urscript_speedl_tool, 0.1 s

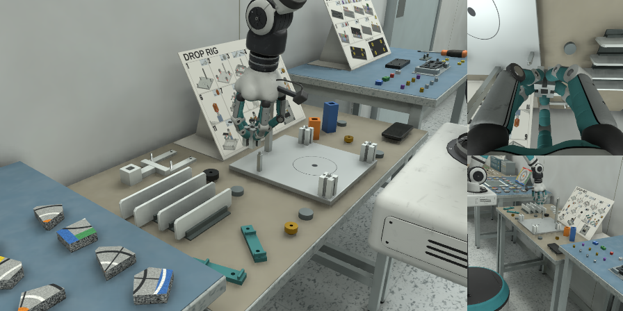R 46 335 849, -8 99 14, -99 -9 7, 25, tips 0 -16 145, 15 -5 145, 11 16 146, -16 20 147, -19 -6 146. Base. Camera 471, 0 42 91, 100 0 0

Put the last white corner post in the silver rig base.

speedl(in_tool([-0.063, -0.035, 0.023, 0.00, 0.00, 0.00]), a=5)
rq_move(239)
set_thumb([0.000, 0.000, 0.000])
set_index([0.002, -0.009, 0.003])
set_middle([0.000, 0.000, 0.000])
set_ring([0.000, 0.000, 0.000])
set_little([0.000, 0.000, 0.000])
set_base([0.000, 0.000, 0.00])
